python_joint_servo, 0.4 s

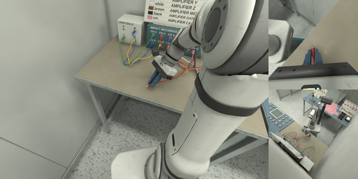R joints 20 2 123 27 73 -134, 393 -18 39, -9 49 -87, 98 20 1, 11. Torso joints 307. Base. Head -10 49. Camera 0 136 475, 64 -11 -76, -17 -98 0
arm.servo_j([0.344, 0.038, 2.150, 0.468, 1.274, -2.335])
arm.gripper.move(0.011)
torso.move(0.307)
base.move(0.000, 0.000, 0.000)
head.move(-0.175, 0.859)

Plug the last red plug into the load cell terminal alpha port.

arm.servo_j([0.291, 0.000, 1.950, 0.537, 1.320, -1.908])
arm.gripper.move(0.000)
